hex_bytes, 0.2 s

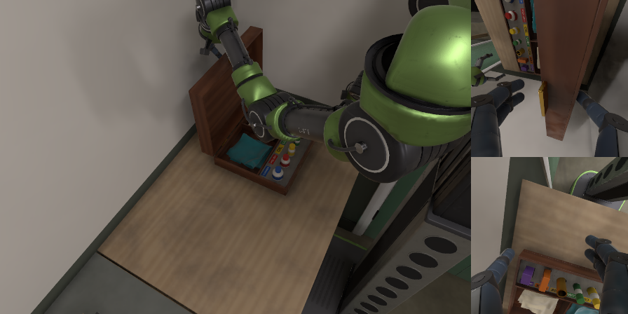R 376 861 831, 3 100 6, -13 6 -99, 110, tips 0 -64 146, 12 63 147, -12 63 147. L -35 645 910, 42 90 14, -78 28 56, 79, tips 0 49 146, 12 -47 146, -12 -47 147. Base. Camera 983, -3 79 61, 100 3 0

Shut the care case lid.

8008008008008008001F48008008008008008008008008007EA7BE7F087380881F631800800800800800800800800800800800800
